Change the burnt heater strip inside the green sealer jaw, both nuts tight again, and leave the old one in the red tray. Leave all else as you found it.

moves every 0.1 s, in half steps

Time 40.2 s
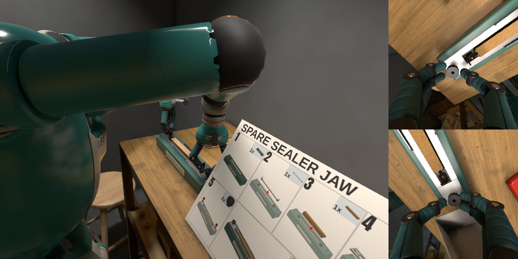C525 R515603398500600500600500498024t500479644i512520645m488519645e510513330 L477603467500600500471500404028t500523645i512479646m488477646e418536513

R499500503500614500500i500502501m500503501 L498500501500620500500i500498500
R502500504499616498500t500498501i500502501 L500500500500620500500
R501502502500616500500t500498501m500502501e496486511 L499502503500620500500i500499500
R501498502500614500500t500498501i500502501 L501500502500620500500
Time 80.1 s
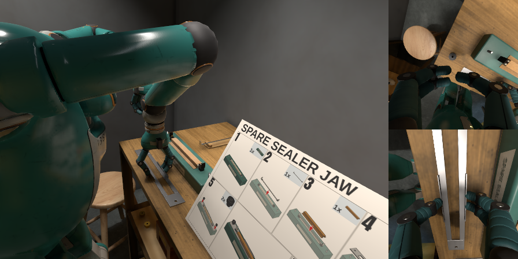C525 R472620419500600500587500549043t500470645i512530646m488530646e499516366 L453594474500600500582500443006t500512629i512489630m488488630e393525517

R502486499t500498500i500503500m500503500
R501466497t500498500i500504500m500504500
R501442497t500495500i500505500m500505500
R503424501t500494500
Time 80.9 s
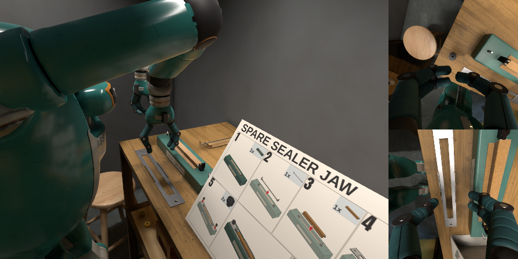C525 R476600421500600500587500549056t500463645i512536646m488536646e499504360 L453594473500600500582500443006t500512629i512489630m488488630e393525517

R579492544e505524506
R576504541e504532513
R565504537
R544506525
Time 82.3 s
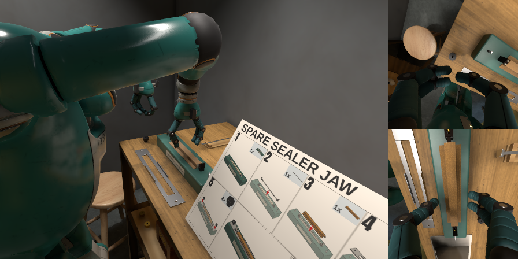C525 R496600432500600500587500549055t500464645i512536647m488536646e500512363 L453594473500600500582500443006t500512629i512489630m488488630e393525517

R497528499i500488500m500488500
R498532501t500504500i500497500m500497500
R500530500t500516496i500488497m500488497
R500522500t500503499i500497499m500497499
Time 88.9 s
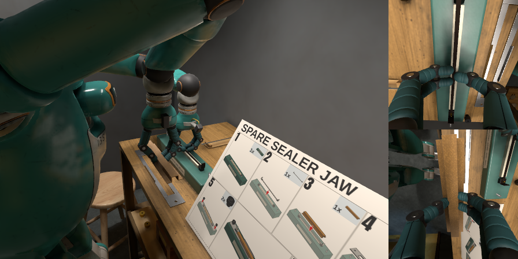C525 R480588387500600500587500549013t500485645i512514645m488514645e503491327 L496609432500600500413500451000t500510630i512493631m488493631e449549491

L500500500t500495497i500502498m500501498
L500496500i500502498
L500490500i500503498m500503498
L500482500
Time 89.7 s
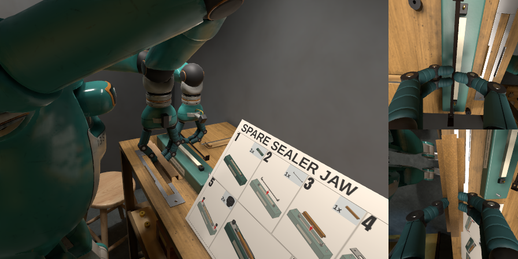C525 R480588387500600500587500549013t500485645i512514645m488514645e503491327 L501600432500600500413500450000t500510629i512492631m488492630e451544490

R502500499 L580486499
L591492500
L595494498
L595492498
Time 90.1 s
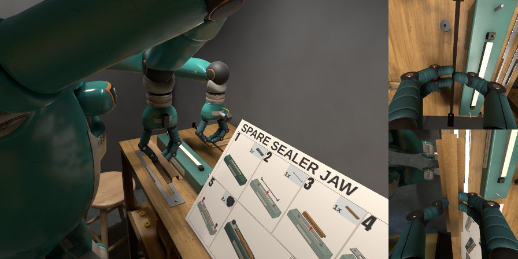C525 R480588387500600500587500549013t500485645i512514645m488514645e503491327 L520599432499600500413499451000t500510629i512492631m488492630e460542479

L584492499
L564496500
L540500500
L518500500
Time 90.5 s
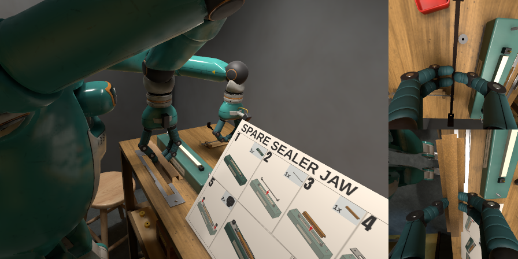C525 R480588387500600500587500549013t500485645i512514645m488514645e503491327 L532598432499600500413499451000t500510629i512492631m488492630e467539468

hold
hold
hold
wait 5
L499502503500498500500 B500500499
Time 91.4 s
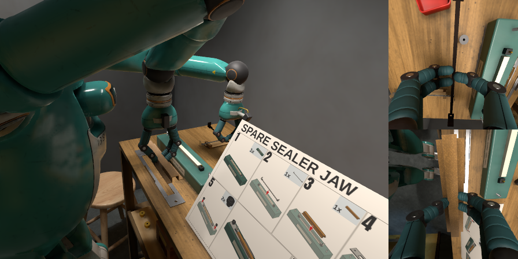C525 R480588387500600500587500549013t500485645i512514645m488514645e503491327 L532598432500600500413500451000t500510629i512492631m488492630e467539468

L498502505 B500500497
L495500509 B500500496
L494498510500498500500 B500500494
L493500512500496500500 B500500493
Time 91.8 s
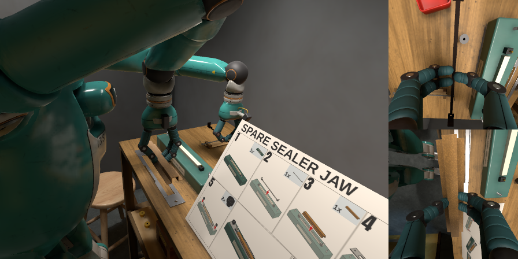C525 R480588386500600500588500548013t500485645i512514645m488514645e502491326 L532598432500600500413500450000t500510629i512492631m488492630e467539469

L494500514500496500500 B501500491
L494500519500496500500 B501500490
L490500520500496500500 B501500489
L486500522500494500500 B500499488
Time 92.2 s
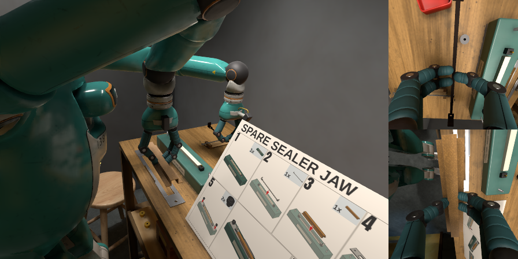C525 R481588384500600500589500545013t500485645i512514645m488514645e501491323 L532598432500600500413500450000t500510629i512492631m488492630e468540471

L487498524500494500500 B500499487
L486500527501494502500 B501500485
L485500529501494502500 B501500484
L484502532500494500500 B501500483
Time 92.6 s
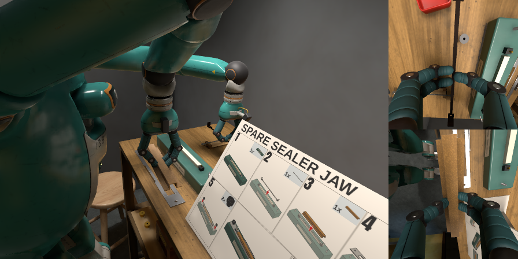C525 R481588381500600500591500541013t500485645i512514645m488514645e499491319 L532598432500600500413500450000t500510629i512492631m488492630e470540474

L484500532500492500500 B501499482
L483498533500492500500 B501499481
L481500534500492500500 B501500480
L481500538500492500500 B501500479
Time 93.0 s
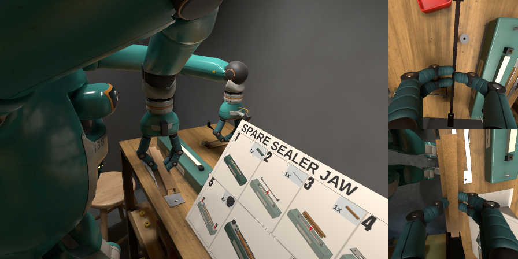C525 R482588376500600500593500536013t500485645i512514645m488514645e496491313 L532598432500600500413500450000t500510629i512492631m488492630e472540477

L480500541500492500500 B501499479
L479500539500490500500 B501499478
L478500537500490500500 B501500477
L478500542499490503500 B501500476
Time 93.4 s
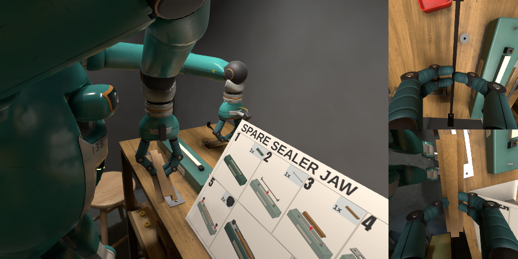C525 R482588372500600500595500531013t500485645i512514645m488514645e492491307 L532598433501600500414501450000t500510629i512492631m488492630e474540481

L477502544499490503500 B501499476
L477500544500490500500 B501499476
L478500542500490500500 B501499476
L478500542500490500500 B501500476
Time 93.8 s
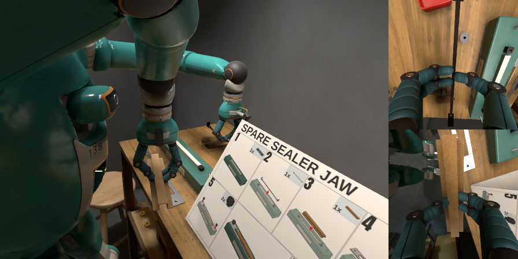C525 R482588365500600500597500523013t500485645i512514645m488514645e487491301 L532598433500600500414500449000t500510629i512492631m488492630e477539484

L477500544500490500500 B501500475
L475500545500490500500 B501500475
L475500545500490500500 B501499475
L476500543501490502500 B501499475
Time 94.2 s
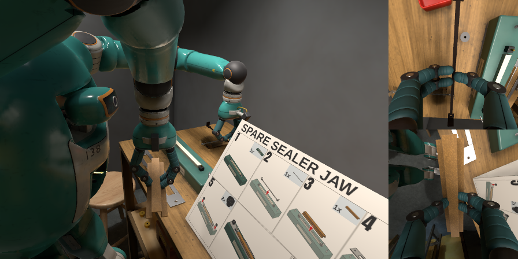C525 R481588360500600500599500515013t500485645i512514645m488514645e481491295 L531598433500600500414500449000t500510629i512492631m488492630e479538487

L478500542501490502500 B501499476
L476500543500490500500 B501500476
L477500544500490500500 B502500476
L478500542500490500500 B502499477
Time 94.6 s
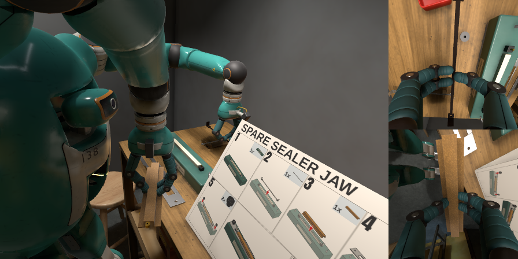C525 R480588354500600500600500508013t500485645i512514645m488514645e476491290 L531598434500600500414500449000t500510629i512492631m488492630e482537489

L479500539500490500500 B501499478
L480500536500492500500 B501499478
L479500539500492500500 B501500478
L481500538500492500500 B501500479
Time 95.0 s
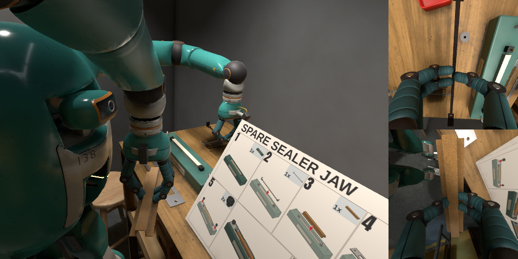C525 R479588350500600500600500502013t500485645i512514645m488514645e470491285 L531598433500600500414500449000t500510629i512492631m488492630e484534491

L482500536501492502500 B501500480
L483500533501492502500 B501499481
L484500530500492500500 B500499482
L484500530500492500500 B500500483
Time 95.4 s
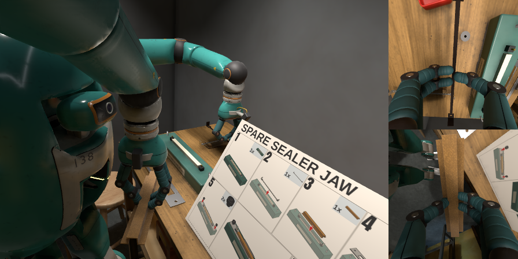C525 R477588345500600500600500495013t500485645i512514645m488514645e465491282 L532598434500600501414500449000t500510629i512492631m488492630e485532492

L485500528500494500500 B501500484
L486500527498494501500 B501500486
L489500523i500504497m500503499 B501500487
L488500521500496500500 B501499488
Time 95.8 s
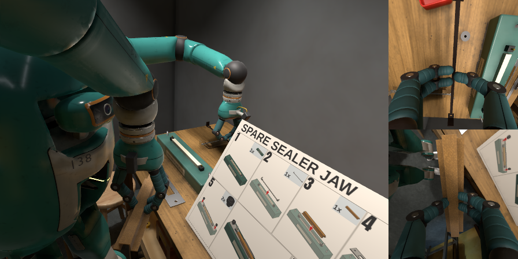C525 R476588342500600500600500491013t500485645i512514645m488514645e461491279 L531598434500600500414500449000t500510629i512492630m488492630e486530493

L489500519500496500500 B500499489
L491500518500496500500 B500500490
L492500515500496500500 B500500492
L495500513 B501500493
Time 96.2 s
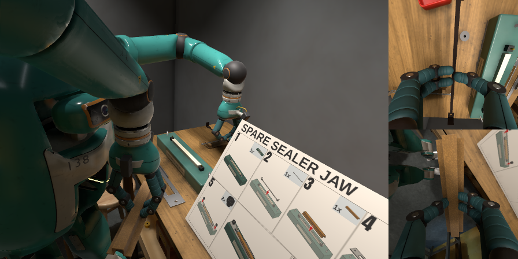C525 R475588340500600500599500488013t500485645i512514645m488514645e458491278 L531598434500600500414500449000t500510629i512492630m488492630e486528493

L495500509500498500500 B501500494
L496500506 B500500496
L497500504500498500500 B500500498
hold
